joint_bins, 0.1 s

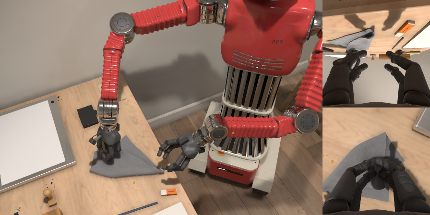R joints 103 56 -117 76 -91 52 -48, 644 -471 666, 26 -5 -97, -33 -94 -4, 0, tips 18 -7 148, 18 5 148, -18 13 148, -18 -7 148. L joints 61 -1 -64 77 31 -47 -76, 629 -227 722, 50 -65 -57, 80 60 1, 43, tips 18 29 147, 18 -29 147, -18 -29 147, -18 29 147. Torso joints 270. Camera 1215 30 1793, -59 -26 -76, -35 93 -4

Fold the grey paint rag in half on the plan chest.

133 128 125 124 138 128 129 0 128 130 127 128 124 126 128 123 126 128 131 126 128 128 128 128 128 128 128 87 128 128 128 128 128 128 128 128 128 128 128 128 128
